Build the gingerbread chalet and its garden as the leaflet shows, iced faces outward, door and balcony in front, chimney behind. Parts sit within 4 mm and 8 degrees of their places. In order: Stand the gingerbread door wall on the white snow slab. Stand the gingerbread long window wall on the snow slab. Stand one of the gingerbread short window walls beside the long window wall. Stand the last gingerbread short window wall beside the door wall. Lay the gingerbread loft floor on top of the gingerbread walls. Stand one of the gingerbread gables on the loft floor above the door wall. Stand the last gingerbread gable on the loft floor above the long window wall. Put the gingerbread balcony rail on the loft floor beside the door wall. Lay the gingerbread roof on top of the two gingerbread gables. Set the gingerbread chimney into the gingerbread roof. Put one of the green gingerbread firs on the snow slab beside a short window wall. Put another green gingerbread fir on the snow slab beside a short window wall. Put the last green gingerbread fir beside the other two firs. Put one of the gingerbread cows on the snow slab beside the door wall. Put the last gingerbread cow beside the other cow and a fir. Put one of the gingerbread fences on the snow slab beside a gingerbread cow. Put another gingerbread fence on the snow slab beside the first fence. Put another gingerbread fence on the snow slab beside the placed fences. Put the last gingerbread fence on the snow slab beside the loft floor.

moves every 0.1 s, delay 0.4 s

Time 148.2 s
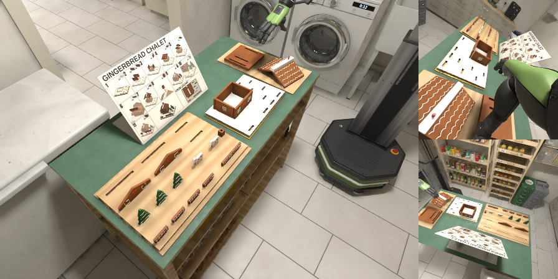C552 R571663530493600497426493434096t515463606i521629607m504630608r488630604e636568574

R493506512496513507500
R493506511496514507500
R492507510497514506500
R490507509497514506500
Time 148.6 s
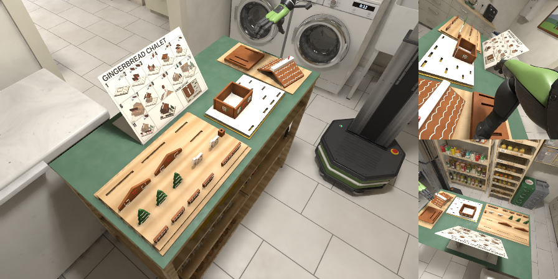C552 R568665536479598492417478448096t515463606i521629607m504630608r488630604e643578585

R489506508498515506500
R489506506498515505500
R489506505498515504500
R488506505498515503500
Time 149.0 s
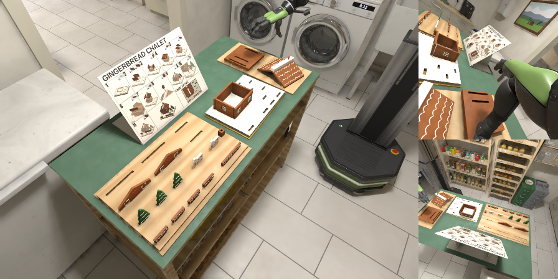C552 R564668541468594492411467468096t515463606i521629607m504630608r488630604e649590590

R486505505499515502500
R486504504499516501500
R485503502499516500500
R484502502499516499500
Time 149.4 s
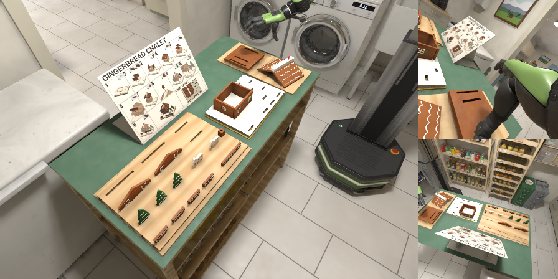C552 R559671544461592496409460489096t515463606i521629607m504630608r488630604e654604589

R485500502499515498500
R486499502499515497500
R486499503499515495500
R486499502499514494500
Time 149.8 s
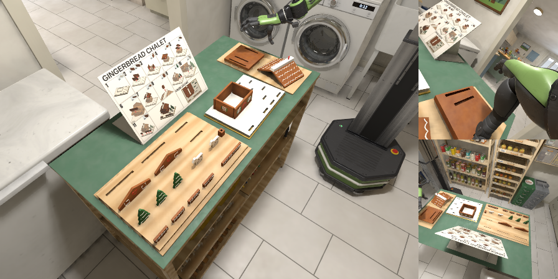C552 R553673546460591504409460511096t515463606i521629607m504630608r488630604e655616581

R487498502498514493500
R490498502498513492500
R492498501497512491500
R494498501496510491500
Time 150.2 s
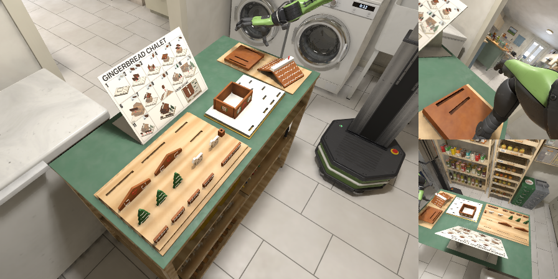C552 R546674547467594511412465532096t515463606i521629607m504630608r488630604e651622568

R495498501496509491500
R498498501495507491500
R500498500495505492500
R501497500496504494500
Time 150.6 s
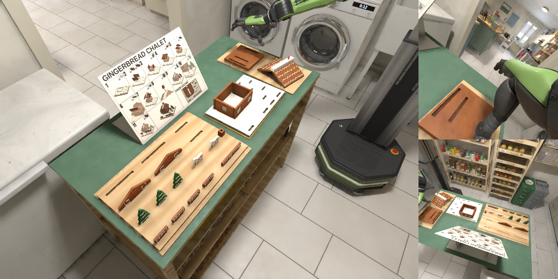C552 R542674548481597512416477550096t515463606i521629607m504630608r488630604e643620553

R502497500497503496500
R502498500498502497500
hold
hold
